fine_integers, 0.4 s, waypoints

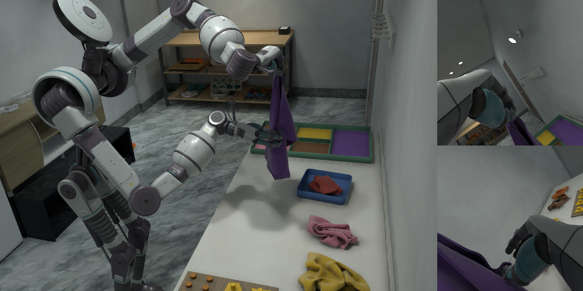R 808 -7 320, 92 30 -25, 31 -95 0, 26, tips 22 34 154, 30 81 154, 6 82 155. L 813 46 569, 26 61 -75, -28 -70 -66, 0, tips 24 -57 151, 30 -67 153, 6 -64 155. Base. Camera 917 -1452 1024, -21 87 -45, 98 20 -7
80828,-734,32022,-23196,-3665,-17874,2649,2176,3438,15355,2979,8088,15446,575,8165,15452,81329,4579,56900,-23815,4638,-1852,0,2388,-5736,15133,2981,-6695,15263,621,-6440,15534,0,0,0

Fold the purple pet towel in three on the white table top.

80692,-258,31673,-22559,-4807,-17386,2694,2166,3447,15355,2985,8173,15449,571,8225,15457,81319,4573,56918,-23813,4637,-1851,0,2518,-8127,13983,2958,-5355,14647,692,-5276,14912,-3,2,0
